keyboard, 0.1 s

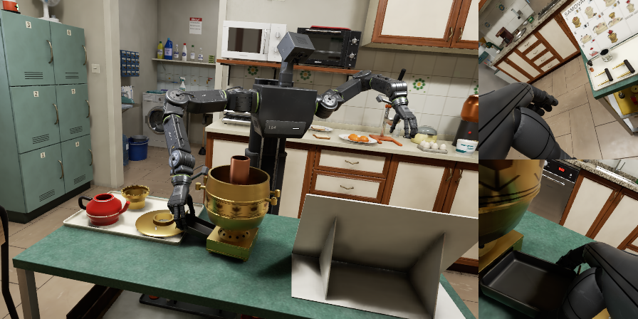R -124 473 859, 34 94 -7, -25 2 -97, 63, tips 13 4 104, 20 80 106, 5 80 105, -8 36 47, -18 35 43. L 694 195 1228, 0 100 0, -21 0 98, 81, tips 13 10 103, 18 -89 104, 3 -90 105, -11 -90 102, -24 -88 86. Base. Camera 532, 2 29 96, 100 -8 0

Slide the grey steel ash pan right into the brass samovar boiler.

R> x15
